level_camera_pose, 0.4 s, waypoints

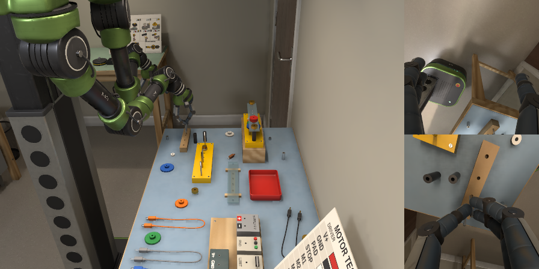R -116 749 1380, 0 100 0, -94 0 -35, 0, tips 0 -8 145, 12 6 146, -12 8 147. L -296 737 1673, -1 100 -1, 96 1 26, 126, tips 0 75 145, 12 -74 147, -12 -74 147. Base. Camera 851, -3 51 86, 100 5 0
R471687595500600500406500465000t500500500i500500500m500500500 L426684668499600499596501526126t500500500i500500500m500500500 B500500500

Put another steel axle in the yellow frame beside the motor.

R474681590499600500406500466000t500502499i500499500m500496499 L426684668499600500596501526126
